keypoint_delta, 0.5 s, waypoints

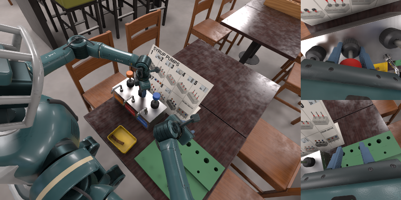R 202 609 287, 58 71 41, 58 0 -81, 44. L 9 711 546, 0 100 0, 31 0 -95, 44. Base. Camera 850, 6 82 57, 100 -7 0

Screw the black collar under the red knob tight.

R500500500 L501502501490499485510499513 B500500500
